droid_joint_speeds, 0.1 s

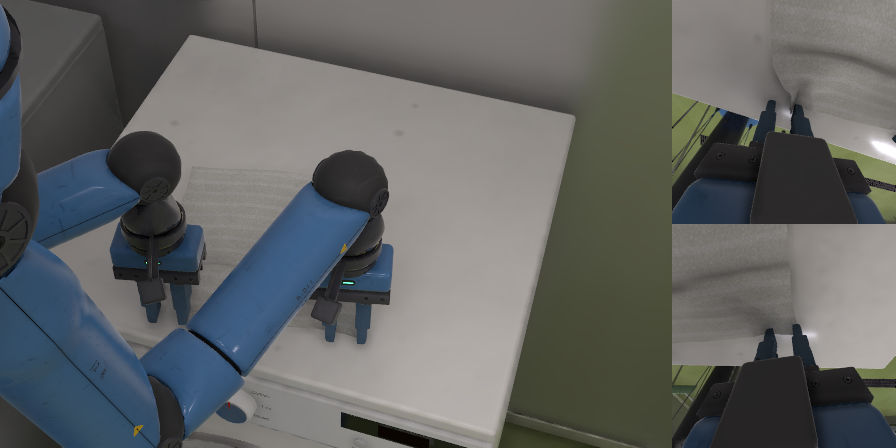R joints 21 7 99 -1 -108 -34, 445 -356 864, -3 -1 -100, 23 -97 0, 25. L joints -47 22 77 2 -100 61, 405 -149 864, -3 -1 -100, 22 -97 1, 24. Torso joints 726. Camera -246 -562 1820, 65 21 -73, 31 -95 1

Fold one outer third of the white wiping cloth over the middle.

[0.02, 0.01, -0.01, 0.00, 0.01, -0.02, 0.69, 0.02, -0.03, 0.05, 0.02, -0.04, -0.02, 0.70, 0.000]
